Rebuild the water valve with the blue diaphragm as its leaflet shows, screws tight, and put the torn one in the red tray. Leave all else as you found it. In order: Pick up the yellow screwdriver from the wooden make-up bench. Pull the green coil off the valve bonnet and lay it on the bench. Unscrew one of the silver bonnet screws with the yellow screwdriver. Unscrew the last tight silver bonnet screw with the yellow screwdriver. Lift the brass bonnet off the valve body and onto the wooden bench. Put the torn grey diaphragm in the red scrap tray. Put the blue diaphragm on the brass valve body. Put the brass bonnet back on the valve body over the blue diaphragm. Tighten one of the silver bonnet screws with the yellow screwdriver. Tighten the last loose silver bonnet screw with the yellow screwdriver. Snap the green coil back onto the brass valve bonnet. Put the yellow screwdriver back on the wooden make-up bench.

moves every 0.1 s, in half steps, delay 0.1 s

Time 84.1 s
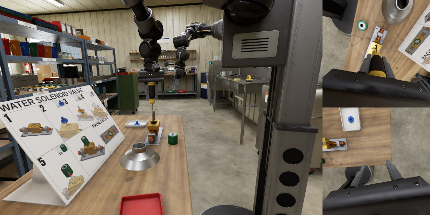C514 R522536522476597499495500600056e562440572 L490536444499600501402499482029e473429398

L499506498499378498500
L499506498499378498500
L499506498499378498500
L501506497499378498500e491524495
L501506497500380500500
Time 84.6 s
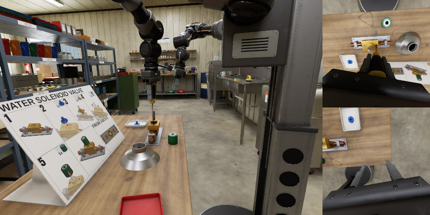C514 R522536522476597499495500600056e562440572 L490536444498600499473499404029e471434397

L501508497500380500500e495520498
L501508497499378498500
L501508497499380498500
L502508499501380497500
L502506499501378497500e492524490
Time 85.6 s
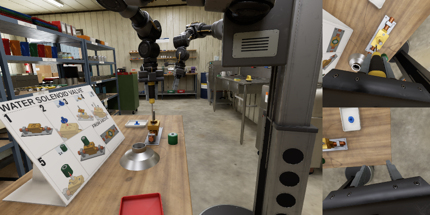C514 R522535522476597499495500600056e562440572 L490536443501600499595500531029e469442393

hold
hold
L500490500
L500478500501508497500
L500480500502548499500e506472500
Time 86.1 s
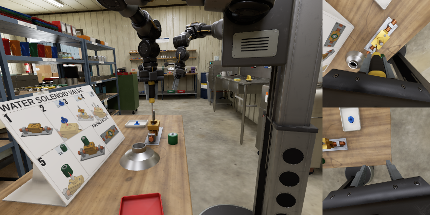C514 R522536522476597499495500600056e562440572 L490535444501600499594499535029e469441393

L502492499500592500500e511470511
L500498500500612500500
L499500503500618500500
L500502500501618502500
L502502499501618502500e508482510
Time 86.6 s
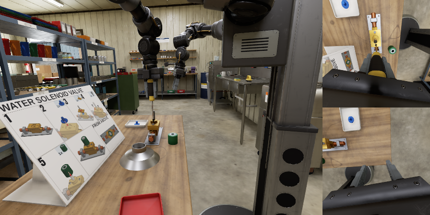C514 R522536522476597499495500600056e562440572 L490533444501600498586499450029e470435394

L502500499500616500500
L500500500500618500500e510478509
L500500500500618500500
L501500502500616500500
L500500500500618500500e509480507
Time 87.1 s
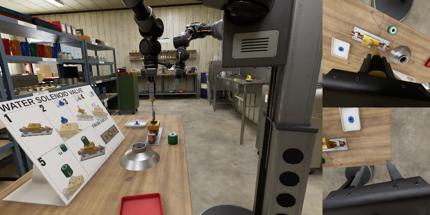C514 R522536522476597499495500600056e562440572 L490534444499600499496499400029e473430397

L499500498502618499500
L502500499502618499500
L502500499501618502500
L500500500501618502500e509482505
L500500500500618500500
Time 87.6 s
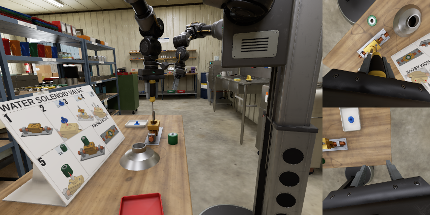C514 R522536522476597499495500600056e562440572 L490534444498600501410499457029e474426398

L502500499500620500500e511480506
L502500499500618500500
L500498500500618500500
L500498500500618500500
L499498498500618500500e499500496
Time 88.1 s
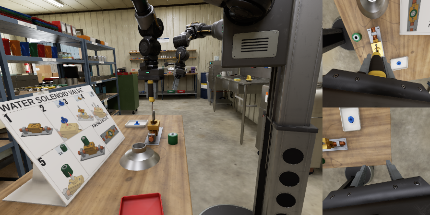C514 R522536522476597499495500600056e562440572 L491534444500600502421499561029e477422399

L501500497500610500500
L499500498500570500500
L499498498500526500500
hold
hold
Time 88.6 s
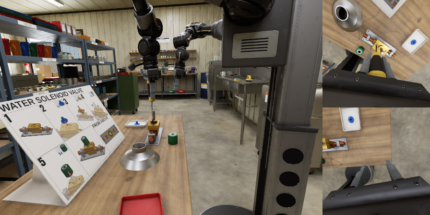C514 R522536522476597499495500600056e562440572 L490534443501600502473499596029e477421399

L500500500
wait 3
L502510499500502500500
L502518499
L500514500500494500500
L500506500500478500500
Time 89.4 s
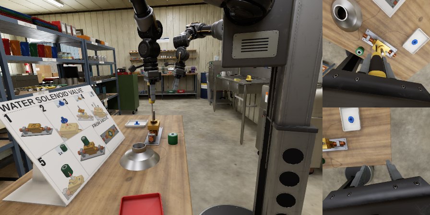C514 R522536522476597499495500600056e562440572 L491536443501600502473499596029e477423400

L500504500500440500500
L500504500499402498500
L498504501499384498500e488520492
L498504501500378500500
L500504500500378500500
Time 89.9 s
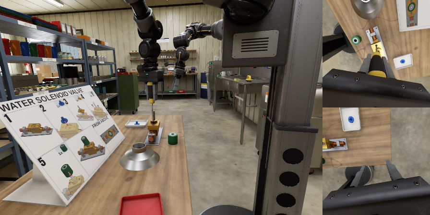C514 R522536522476597499495500600056e562440572 L490536444500600502415500553029e475426399

L500504500500380500500e491520495
L500504500502380499500
L500504500502378499500
L500506500499378498500e492520497
L498506501499378498500
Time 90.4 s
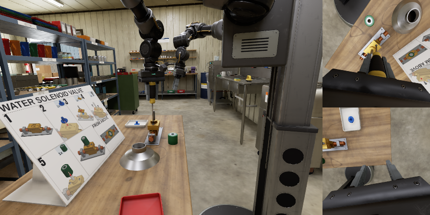C514 R522536522476597499495500600056e562440572 L490536444498600501415499447029e473431397

L500504500500378500500
L499504498502378499500e491524493
L499504498502378499500
L499504498502378499500e493520494
L500504500501378497500
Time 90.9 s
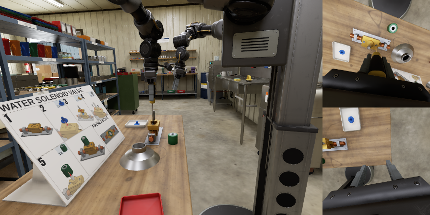C514 R522536522476597499495500600056e562440572 L490536444498600499510499400029e471435396

L500504500499378498500
L502504499499378498500e493522492
L501504497502380499500
L502504499502378499500
L502504499502388499500
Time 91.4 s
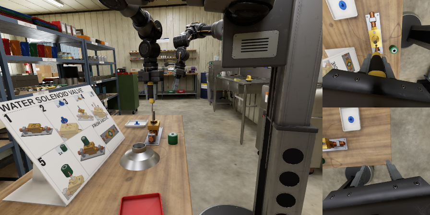C514 R522536522476597499495500600056e562440572 L490536443500600498593500464029e469440394

L500504500501428497500e494514491
L500504500501472497500
hold
hold
L501490502e505478502
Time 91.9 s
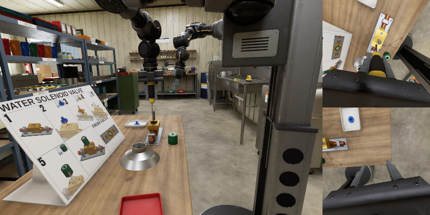C514 R522536522476597499495500600056e562440572 L490536443501600498600499507029e468443393

L501478502500508500500e507458501
L503480501500548500500e511458506
L502492499500592500500e509472507
L499498498500612500500e507480508
L497500499500616500500e504490505
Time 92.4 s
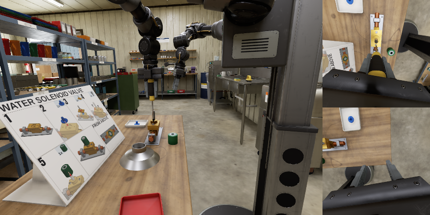C514 R522536522476597499495500600056e562440572 L490533444500600498593499462029e470436394

L498502501500618500500
L500502500500616500500
L500498500501618502500
L501498502501618502500
L503500501500618500500e506482504
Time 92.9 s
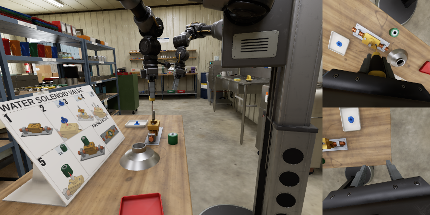C514 R522536522476597499495500600056e562440572 L490533444498600499510499400029e471432396

L502502499500618500500
L500500500500618500500e508480503
L500500500500618500500
L500500500500616500500
L502500499502618499500e508482503
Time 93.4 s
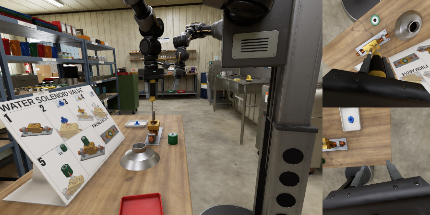C514 R522536522476597499495500600056e562440572 L490534444498600501416499446029e473428397

L502500499502618499500
L500500500500618500500
L500500500500618500500
L502500499500618500500e512480508
L501500497500616500500
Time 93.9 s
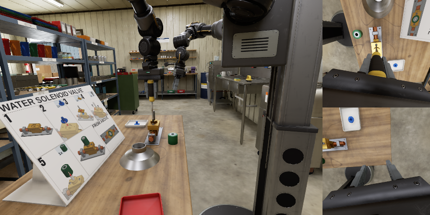C514 R522536522476597499495500600056e562440572 L490534444500600502413499549029e475424398

L501498497500618500500
L501498497500618500500
L499498498500610500500
L500498500500568500500
L500500500500526500500
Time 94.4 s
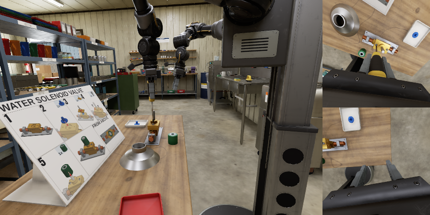C514 R522536522476597499495500600056e562440572 L491534444502600501497499600029e478420400

hold
hold
L500498500500500500500
hold
hold
L500500500
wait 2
L499512498e500504506
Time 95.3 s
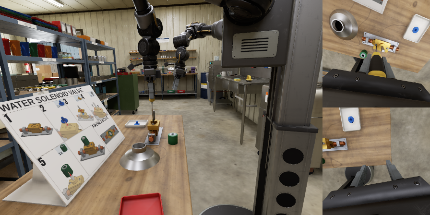C514 R522536522476597499495500600056e562440572 L491534444502600501502499600029e478420401

L499522498
L500516500500494500500
L500506500500480500500e487520490
L500506500500442500500e477532479
L499504498502406499500
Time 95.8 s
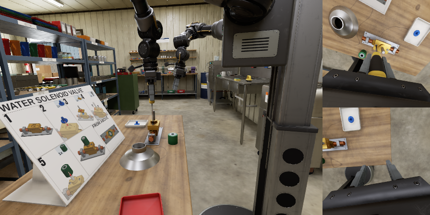C514 R523536522475597499495500600056e562440572 L491536444501600501491500600029e477422401

L499504498502388499500
L500506500500386500500
L500506500500384500500e491520495
L500506500500384500500
L500506500500384500500
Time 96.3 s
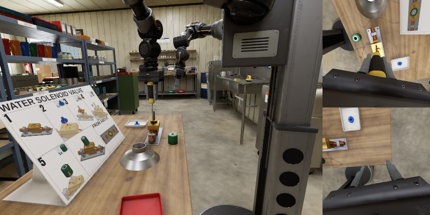C514 R522536522475597499495500600056e562440572 L490536444500600502410499544029e473428397

L498506501501386497500
L497506499501386497500e491522493
L499504498500382500500
L500504500500386500500
L500504500500386500500e496518500
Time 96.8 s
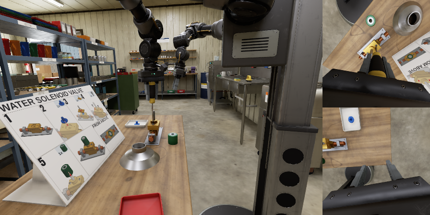C514 R522536522476597499495500600056e562440572 L490536444499600501418499443029e471432396

L499506498500384500500
L499506498500384500500
L497506499500386500500e495520498
L497506499500386500500e498510501
L499506498500386500500e498508501
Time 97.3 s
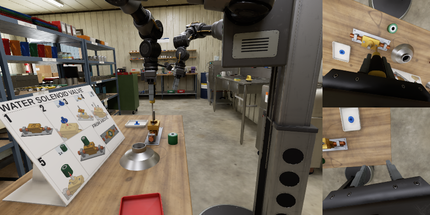C514 R522536522476597499495500600056e562440572 L490536444499600499509499400029e470437395

L499506498500384500500
L499506498500384500500
L499504498500386500500e493522492
L499504498500384500500
L499506498499384498500e495514493
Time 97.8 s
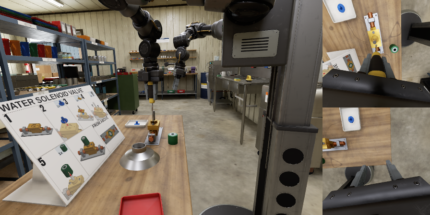C514 R522536522476597499495500600056e562440572 L490536443500600499591499459029e469440394

L499506498500384500500e499504496
L502506499500392500500
L500506500500432500500
L499506498499474498500
hold
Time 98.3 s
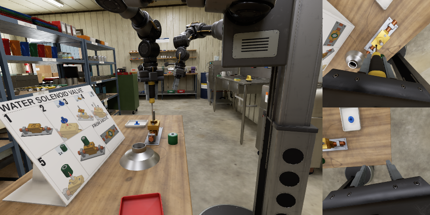C514 R522536522476597499495500600056e562440572 L490536443501600499592499539029e468443393

hold
L500490500
L500478500500508500500
L499480498500548500500
L499492498500592500500
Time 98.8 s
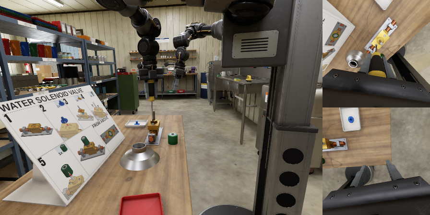C514 R522536522476597499495500600056e562440572 L490533443501600499594499533029e468441392

L500500500500612500500e509476512
L501502502500616500500
L501500502501616502500
L500500500501616502500
L498500501500616500500e507480506
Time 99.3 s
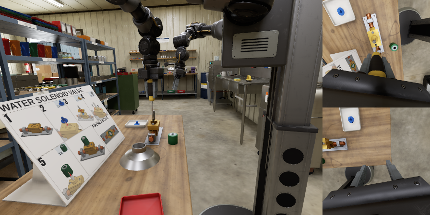C514 R522536522476597499495500600056e562440572 L490533444499600498577499436029e470436394

L500500500500618500500
L500500500500616500500
L500498500500616500500e505482502
L500500500500618500500
L502500499502618499500e508480503
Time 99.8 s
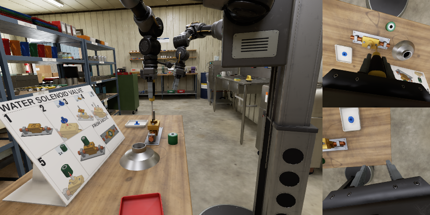C514 R522535522476597499495500600056e562440572 L490533444498600499479499402029e472432396

L502500499502618499500
L501500502500618500500
L500500500501618502500
L500500500502618499500e507484501
L501500497500618500500
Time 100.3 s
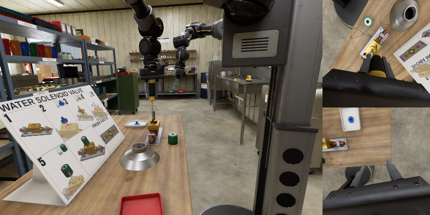C514 R522536522476597499495500600056e562440572 L490534444499600502403499474029e473427397

L502500499500618500500
L502498499500618500500e509482507
L499500498500616500500
L499500498500618500500
L499498498500608500500e512482508
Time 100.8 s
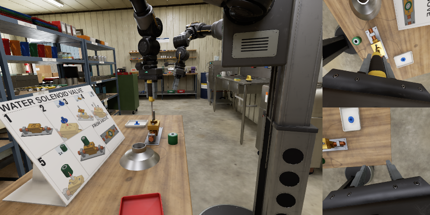C514 R522536522476597499495500600056e562440572 L490534443501600502433499574029e476423398

L500498500500570500500
L502498499500526500500
hold
L500500500
hold
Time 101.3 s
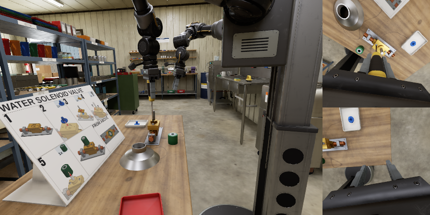C514 R522536522476597499495500600056e562440572 L490534443502600501469499595029e477420399

hold
hold
L502510499
L502520499
L500516500500492500500
L500508500500478500500
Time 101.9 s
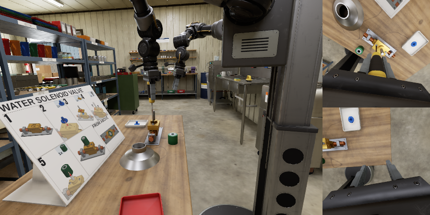C514 R522536522476597499495500600056e562440572 L490536444501600501469499595029e477422400

L500506500500440500500
L499506498500402500500
L497506499502384499500e489518489
L497506499502378499500
L497506499500380500500
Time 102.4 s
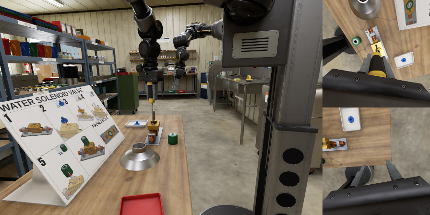C514 R522536522476597499495500600056e562440572 L490536444501600502418499558029e475425398

L497506499500378500500
L497506499500378500500e493518499
L497506499500378500500
L497506499500380500500
L497506499500378500500
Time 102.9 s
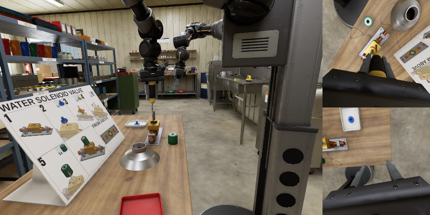C514 R522535522475597499495500600056e562440572 L490536444499600501412500453029e473429397

L499506498500380500500e492522497
L499506498500380500500
L500506500500378500500e496518501
L499506498500378500500
L499506498500380500500
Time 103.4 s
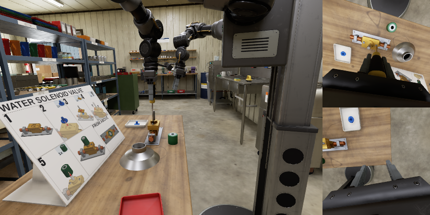C514 R522536522476597499495500600056e562440572 L490536444498600500504500400029e471434396

L499506498499378498500
L499506498499380498500e493522494
L499506498500378500500
L499506498500378500500
L499506498500384500500
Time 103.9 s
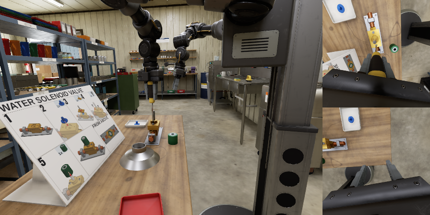C514 R522536522476597499495500600056e562440572 L490536444500600498591499459029e469439394

L499506498500426500500
hold
hold
L499506498500498500500
hold
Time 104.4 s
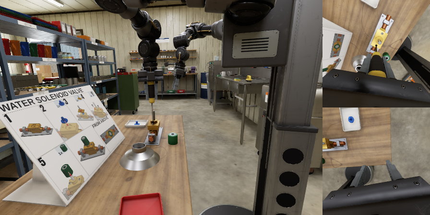C514 R522535522476597499495500600056e562440572 L490536443501600499599499512029e468443393

hold
L500490500e503484501
L500478500500508500500e507460501
L497480499500548500500e510452504
L500492500500592500500e513460510
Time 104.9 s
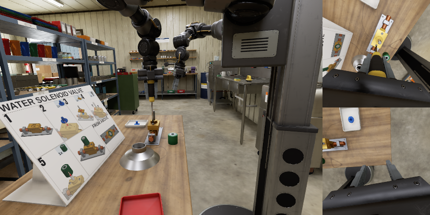C514 R522536522476597499495500600056e562440572 L490534443501600499599499510029e469439393

L500498500500614500500e507480508
L500500500500618500500
L498502501500616500500
L498502501500616500500
L500500500500618500500
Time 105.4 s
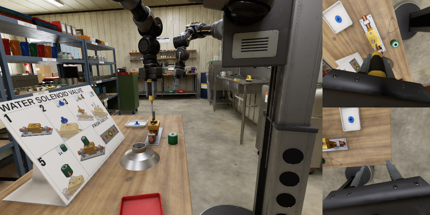C514 R522536522476597499495500600056e562440572 L490533444500600498565499424029e471433395

L502500499502620499500
L502500499503616501500e508480503
L500498500501616502500
L500498500500618500500
L502500499500620500500e508484503
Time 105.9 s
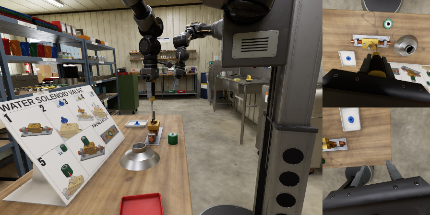C514 R522536522476597499495500600056e562440572 L490533444498600500462500407029e473429396

L502500499500618500500
L502500499500618500500
L500500500502618499500e508482503
L499500498502618499500
L501498497500616500500
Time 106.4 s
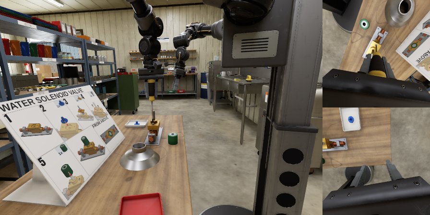C514 R522536522476597499495500600056e562440572 L490533444499600502400500492029e475425397

L501500497500618500500
L500500500500618500500e513482510
L500500500500618500500
L502498499500618500500
L502498499500610500500e504494505
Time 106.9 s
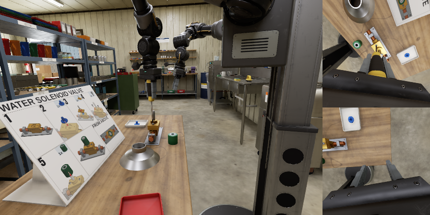C514 R522536522476597499495500600056e562440572 L490534443501600501447500585029e477420399

L500500500500570500500
L500500500500526500500
hold
L500500500
hold
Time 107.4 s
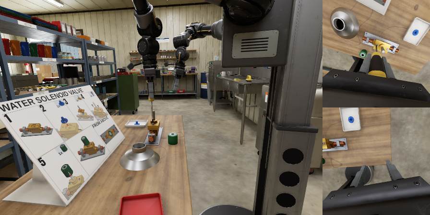C514 R522536522476597499495500600056e562440572 L490534443502600501497500600029e478420400

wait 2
L500502500500498500500
L503506501500496500500
L503512501
L500516500500498500500
L500510500500492500500
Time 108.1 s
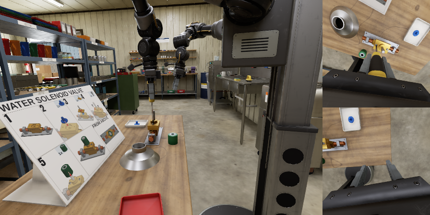C514 R522536522476597499495500600056e562440572 L490535444502600500495500600029e478421401

L500506500502478499500
L500506500502442499500
L500506500502404499500
L500506500500386500500e491516493
L500506500500382500500
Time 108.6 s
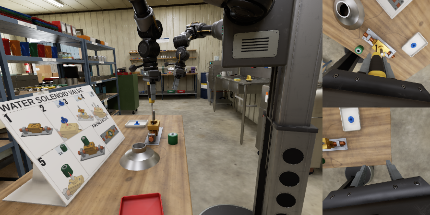C514 R522536522476597499495500600056e562440572 L490536444501600501456500590029e476424399

L498506501500382500500
L498506501500380500500
L497506499502380499500
L497506499502382499500e491520493
L499506498500382500500
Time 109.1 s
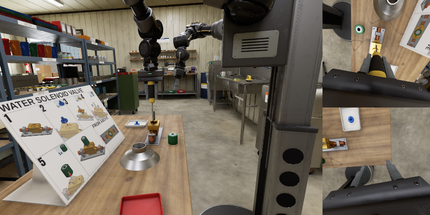C514 R522536522476597499495500600056e562440572 L490536444500600501400500503029e473428397

L500506500500382500500
L500506500500384500500
L497506499500382500500e492522497
L497506499500380500500
L499506498500382500500e496518500
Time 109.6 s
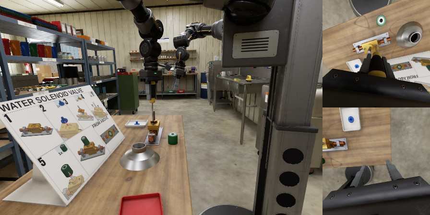C514 R522536522476597499495500600056e562440572 L490536444499600500450499413029e471433396

L499506498500382500500
L499508498500382500500
L500508500500384500500
L500508500500382500500e494522496
L499508498500382500500e493520492
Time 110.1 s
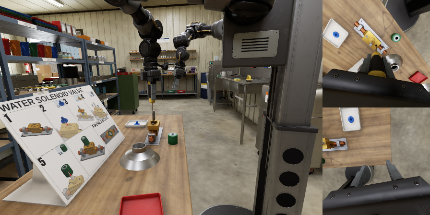C514 R522536522476597499495500600056e562440572 L490536444499600499553499415029e470438395

L499508498500382500500e493522492
L499508498500382500500e492524490
L501508497500382500500e499504498
L499508498500380500500e499500496
L500508500500390500500e496510495
